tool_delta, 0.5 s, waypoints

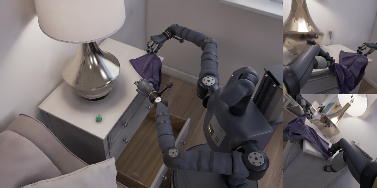R 71 1262 1470, -54 77 -33, -58 -63 -51, 41, tips 13 3 125, 22 61 127, 3 58 126, -10 40 66, -21 39 59. L 34 1210 1150, 2 61 80, 80 47 -37, 0, tips 13 -42 125, 25 -47 125, 6 -52 128, -12 -74 122, -22 -42 51. Camera 2007, 1 75 66, 100 -1 0

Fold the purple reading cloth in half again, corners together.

R498493500501500500484t500500500i500496499m502493498r500500500l501500500 L500500501500500500500t507462481i493516492m498522486r500500500l500501500
